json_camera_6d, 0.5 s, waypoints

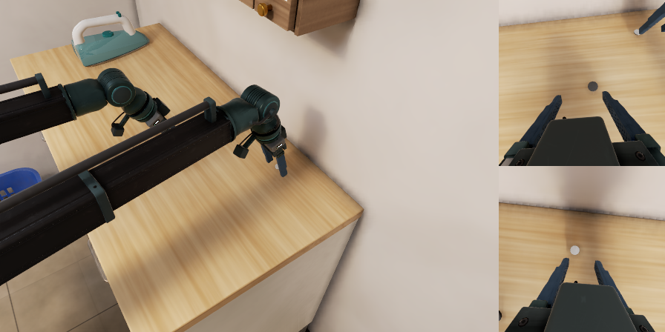R 71 -3 940, 21 53 82, 58 61 -54, 50. L -190 -80 964, 40 37 84, 57 61 -55, 80. Camera 717, 4 -69 -73
{"right": {"position": [0.071, -0.003, 0.940], "rotation": [0.789, -0.587, 0.182, 0.578, 0.609, -0.543], "gripper": 0.050}, "left": {"position": [-0.190, -0.080, 0.964], "rotation": [0.718, -0.695, -0.033, 0.569, 0.614, -0.547], "gripper": 0.080}}

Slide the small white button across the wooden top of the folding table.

{"right": {"position": [0.087, -0.035, 0.953], "rotation": [0.749, -0.661, 0.055, 0.577, 0.609, -0.544], "gripper": 0.050}, "left": {"position": [-0.190, -0.079, 0.964], "rotation": [0.718, -0.695, -0.034, 0.569, 0.614, -0.547], "gripper": 0.080}}
